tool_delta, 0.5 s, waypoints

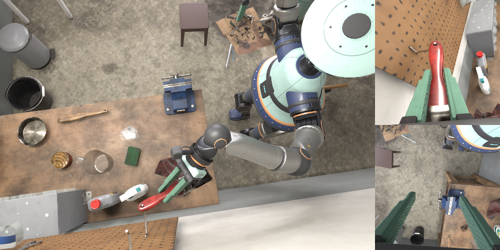R 185 820 592, 0 100 0, 14 0 -99, 80. L -56 740 -53, -59 49 -64, -48 43 77, 23. Camera 1353, 1 98 19, 100 -1 0

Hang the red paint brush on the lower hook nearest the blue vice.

R500500500 L484519520557526507477
